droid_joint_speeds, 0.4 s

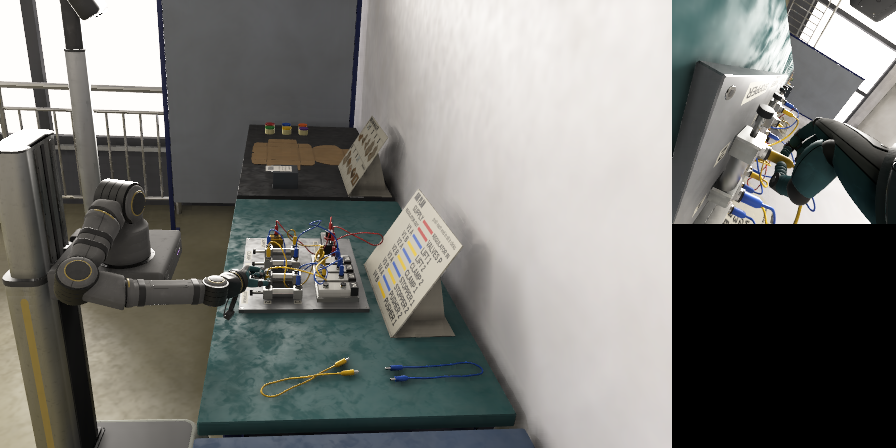R joints 107 110 65 121 -31 36 -169, 445 3 71, 90 33 -28, -29 94 15, 0, tips 13 29 90, 16 46 91, 6 37 53. Torso joints 592. Base. Camera 471 -1400 832, 10 92 -39, 100 -8 6

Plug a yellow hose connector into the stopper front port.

[0.00, -0.02, 0.03, 0.02, 0.01, -0.01, 0.03, 1.00, 0.000, 0.000, 0.000, 0.000, 0.000, 0.000, 0.000, 0.000, 0.000, 0.000, 0.000, 0.000, 0.000]
